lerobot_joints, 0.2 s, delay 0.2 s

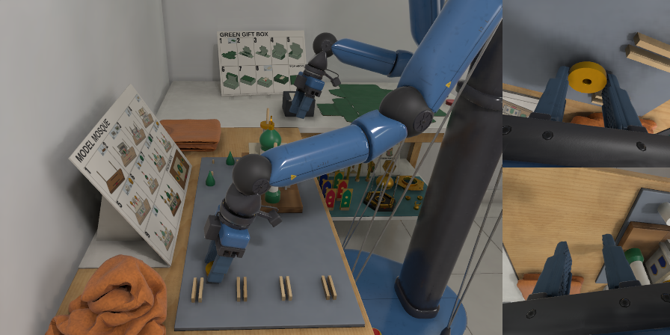R joints 9 -25 127 10 -85 -29, 348 -222 127, 32 12 -94, -34 94 0, 38. L joints 18 20 62 3 -62 -9, 598 371 28, 34 6 -94, -17 99 0, 41. Torso joints 785. Base. Camera 556 904 574, -4 -86 -51, -100 4 2
{"right_j1.pos": 9.4, "right_j2.pos": -25.0, "right_j3.pos": 127.4, "right_j4.pos": 9.8, "right_j5.pos": -84.8, "right_j6.pos": -28.9, "right_grip.pos": 41, "left_j1.pos": 17.8, "left_j2.pos": 19.6, "left_j3.pos": 62.3, "left_j4.pos": 3.1, "left_j5.pos": -62.1, "left_j6.pos": -8.8, "left_grip.pos": 43, "t1.pos": 785.3, "forward.pos": 0.0, "left.pos": 0.0, "turn_left.pos": 0.0}

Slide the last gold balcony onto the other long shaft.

{"right_j1.pos": 9.4, "right_j2.pos": -25.0, "right_j3.pos": 127.3, "right_j4.pos": 9.8, "right_j5.pos": -84.8, "right_j6.pos": -28.9, "right_grip.pos": 41, "left_j1.pos": 17.8, "left_j2.pos": 19.3, "left_j3.pos": 63.4, "left_j4.pos": 3.1, "left_j5.pos": -63.1, "left_j6.pos": -8.9, "left_grip.pos": 1, "t1.pos": 785.3, "forward.pos": -0.1, "left.pos": -0.1, "turn_left.pos": 0.0}
